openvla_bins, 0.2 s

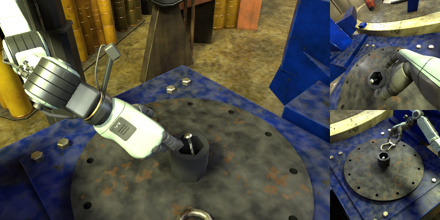R -6 42 614, 36 7 93, 67 68 -31, 55, tips 21 5 149, 20 107 150, 8 53 90, -13 48 80. Camera 634, -3 -78 -63

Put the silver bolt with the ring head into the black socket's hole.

113 128 113 128 128 128 158 129 122 128 128 134 128 128 128 128 128 128 128
